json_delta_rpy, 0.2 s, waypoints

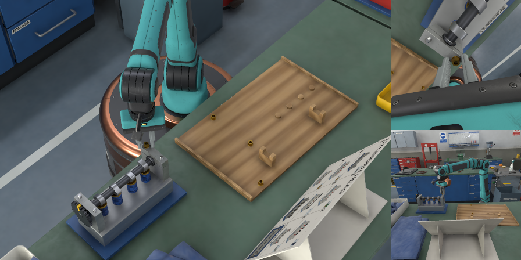R 266 -623 167, 0 0 -100, -84 -55 0, 22. Camera 888 -1549 1533, -29 57 -77, 90 43 -2

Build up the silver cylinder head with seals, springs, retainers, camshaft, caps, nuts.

{"arm": {"position": {"x": 0.4, "y": -0.1, "z": 0.5}, "rotation": {"roll": 0.1, "pitch": 0.1, "yaw": 0.5}, "grip": 0.25}}
